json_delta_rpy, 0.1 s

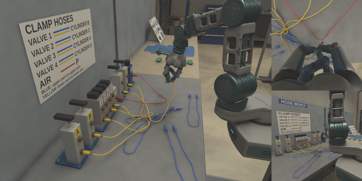R 463 -165 159, 16 -7 -98, -73 -68 -7, 3, tips 0 -11 158, 20 0 157, 0 11 158, 23 0 99. Base. Camera 407 831 606, 22 -86 -46, -97 -24 -1

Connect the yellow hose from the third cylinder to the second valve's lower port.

{"arm": {"position": {"x": -6.5, "y": 20.9, "z": 14.1}, "rotation": {"roll": -0.7, "pitch": -1.4, "yaw": 2.0}, "grip": 0.00}}
